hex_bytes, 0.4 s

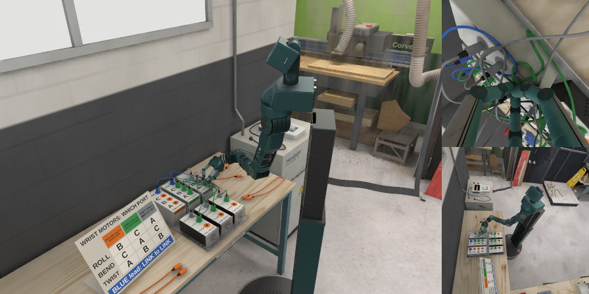R -115 1117 1636, -61 72 -34, 73 34 -59, 1, tips 0 -13 151, 1 1 146, -11 6 151. Base. Camera 1252, -1 48 88, 100 2 0

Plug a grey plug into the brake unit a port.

80E809818800800800FFF800800800800800800800800800800800800
